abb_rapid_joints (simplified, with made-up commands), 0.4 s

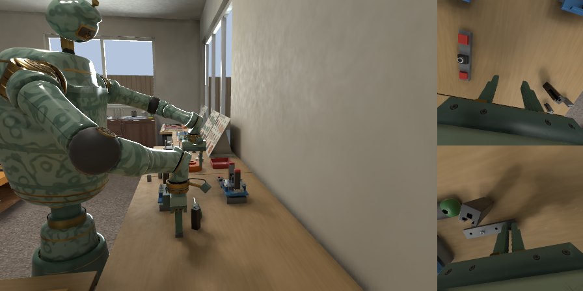R joints 65 43 -90 103 89 -89 -93, 416 -198 807, 0 0 -100, 6 -100 0, 8. L joints 73 50 -86 98 102 -94 -10, 472 267 874, 0 0 -100, -100 -5 0, 48. Torso joints 353. Base. Camera 455 -958 1216, 11 97 -20, 99 -11 1
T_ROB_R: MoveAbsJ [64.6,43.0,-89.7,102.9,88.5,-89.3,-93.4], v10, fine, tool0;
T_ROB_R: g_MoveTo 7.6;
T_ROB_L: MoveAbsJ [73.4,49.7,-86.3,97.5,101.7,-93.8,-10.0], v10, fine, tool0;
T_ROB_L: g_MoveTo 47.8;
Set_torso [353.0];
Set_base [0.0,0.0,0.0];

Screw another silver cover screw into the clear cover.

T_ROB_R: MoveAbsJ [71.6,43.3,-90.4,109.9,96.0,-96.0,-104.5], v150, fine, tool0;
T_ROB_R: g_MoveTo 0.0;
T_ROB_L: MoveAbsJ [73.2,49.6,-86.3,97.3,101.5,-93.6,-10.1], v10, fine, tool0;
Set_torso [354.3];
Set_base [0.1,0.0,0.0];
